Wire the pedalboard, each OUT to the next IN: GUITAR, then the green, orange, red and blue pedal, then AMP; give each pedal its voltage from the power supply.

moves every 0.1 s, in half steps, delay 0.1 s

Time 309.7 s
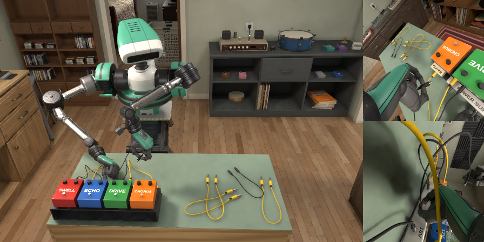C532 R413740502499558418600499498000t516537624i516556625m507545563r490543556l478542551e331678592 L451707508472596503409473530000t517464606i519444608m507455562r490457556l478458551e506634565

R497500484499500483500i504478490
R496500485497500484500t501521492
R497500487498500488500
hold
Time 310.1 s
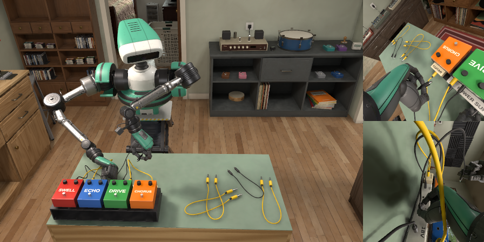C532 R413739501506557418599487498000t517536624i518555625m507545563r490543556l478542551e330683594 L451707508472596503409473530000t518464606i519444608m507455562r490457556l478458551e506634565

hold
hold
hold
R499502490t500512496i501488495 Lt501492496i501508495
R499502493t500501500i500499500 Lt501491496i501509495
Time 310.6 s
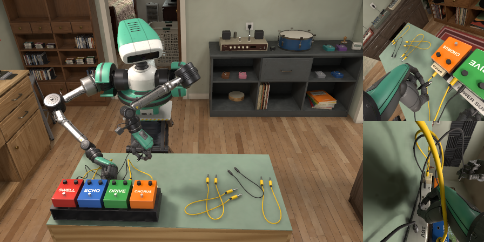C532 R413739501506557418599486498000t517536624i518556625m507545563r490543556l478542551e330683595 L451707508472596503409473530000t518464606i519444608m507455562r490457556l478458551e506634565

Rt500499500i500501500 Lt501490495i502510494
R499502496
R501502502t500499500
R501500504t500501500
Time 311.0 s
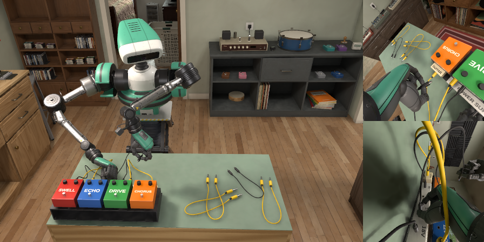C532 R413740500506557418599486498002t517534625i517558626m507545563r490543556l478542551e330684594 L451707507472596504409473530000t518464606i519444608m507455562r490457556l478458551e506634565

Rt500495500i500505500m500500501r500500501
Rt499491499i499510499m500499505r500499502l500500503
Rt498492499i498509499m499499506r500498506l501498505
Rt498497500i498505500m499500506r500499504l500499503
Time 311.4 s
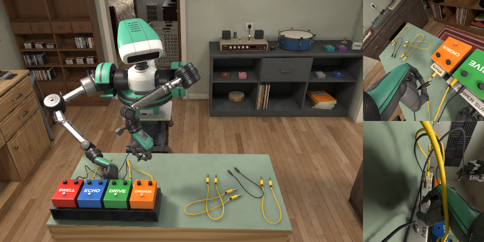C532 R413740501506557418599486498014t516526624i516566625m507544567r490542559l478541554e330684595 L451707507472596504409473530000t518464606i519444608m507455562r490457556l478458551e506634565

Rm500500506l501498505
R500496503i499499500m500499504r500498503
R502480512t500501500m500499503r500498504
R501460520i500499500l500500502
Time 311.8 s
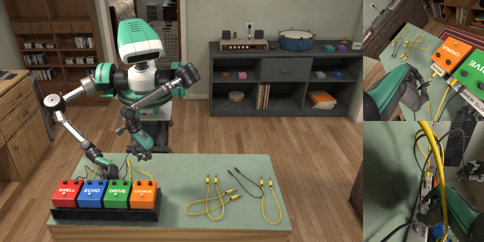C532 R413738502506557418599486498014t515526624i515567625m506543573r490540564l479539559e329683595 L451707507472596504409473530000t518464606i519444608m507455562r490457556l478458551e506634565

R497438521502500499500m500500501r500500502l500500501 L503502500499498498500
R493422516505500493500r500501501 L507506499498494494500e496508495
R485410495510500484500 L515516496498488486500e490524488
R475406471515502477500 L521524490497484479500e476530484
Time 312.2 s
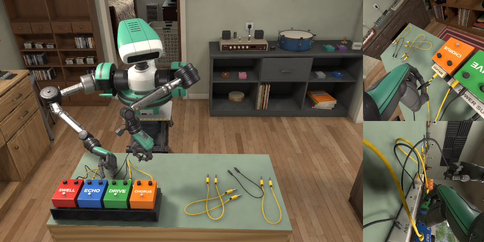C532 R411723505509559420598481497013t515527624i515567625m506543574r490540566l479539560e326670598 L453709507477597501406478526000t518464606i519444608m507455562r490457556l478458551e505637564

R467402446515502471500 L524534488495480473500e469538482
R464398433516502466500 L525546484495478470500
R470428434514502473500 L522562479498482476500
R482476447507502484500 L514574473498488486500e463566481
